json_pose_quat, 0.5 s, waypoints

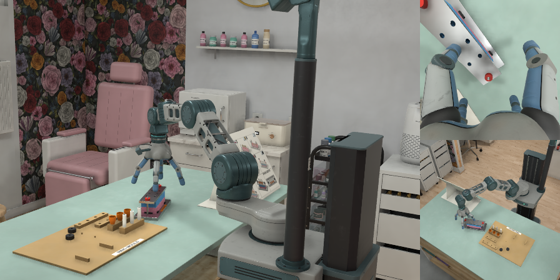R 674 -263 942, 0 0 -100, 49 -87 0, 154, tips 0 -87 159, 96 0 156, 0 85 159, -96 0 156. Base. Camera -502 1385 1522, 49 -85 -20, -86 -50 3
{"arm": {"position": [0.674, -0.263, 0.942], "rotation": [0.000, -0.968, -0.252, -0.001], "gripper": 0.154, "thumb": [0.000, -0.087, 0.159], "index": [0.096, 0.000, 0.156], "middle": [0.000, 0.085, 0.159], "ring": [-0.096, 0.000, 0.156]}, "base": [0.000, 0.000, 0.000]}

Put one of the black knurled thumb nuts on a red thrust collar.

{"arm": {"position": [0.674, -0.254, 0.952], "gripper": 0.144, "thumb": [0.000, -0.082, 0.157], "index": [0.081, 0.000, 0.157], "middle": [0.000, 0.081, 0.157], "ring": [-0.082, 0.000, 0.157]}}
